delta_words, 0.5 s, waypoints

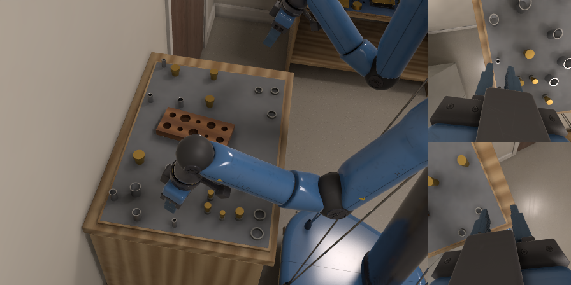R 208 907 1145, -32 94 13, 39 0 92, 40. L -57 943 579, -21 97 11, 47 0 88, 25. Base. Camera 1070, 3 78 63, 100 -4 0

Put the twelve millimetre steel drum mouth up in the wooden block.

R down 49 away 1 L down 50 B500500500
